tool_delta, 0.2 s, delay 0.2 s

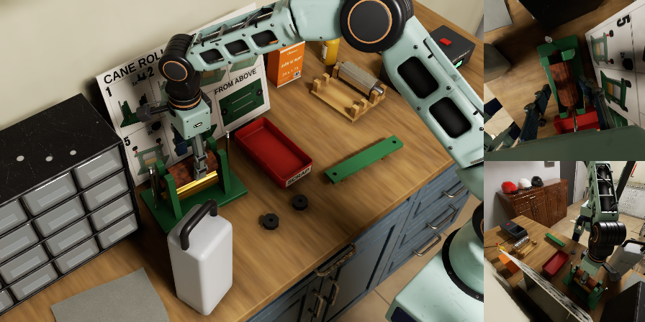R -99 921 755, 0 100 0, -54 0 84, 68. Base. Camera 1876, 1 77 63, 100 -1 0

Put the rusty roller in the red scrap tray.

R499501525500500500500
